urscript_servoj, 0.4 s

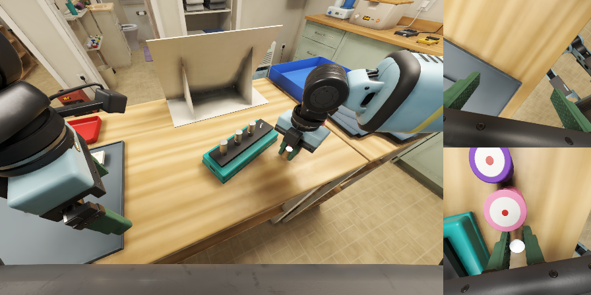R joints 134 44 -102 111 96 -84 -66, 484 -196 28, 0 0 -100, -75 -66 0, 20. L joints 152 51 -90 140 -60 91 41, 307 185 147, 0 0 -100, -75 -66 0, 110. Torso joints 328. Base. Head 0 51. Camera 215 0 383, 63 0 -77, 0 -100 0
servoj([2.3339, 0.7746, -1.7716, 1.9451, 1.6794, -1.4602, -1.1435]) # right
rq_move(208) # right
servoj([2.6589, 0.8862, -1.5674, 2.4457, -1.0417, 1.5810, 0.7170]) # left
rq_move(0) # left
set_torso([0.328])
set_base([0.000, 0.000, 0.0000])
set_head([0.0001, 0.8850])

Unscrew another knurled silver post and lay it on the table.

servoj([2.3395, 0.7757, -1.7661, 1.9473, 1.6855, -1.4672, -1.1425]) # right
rq_move(171) # right
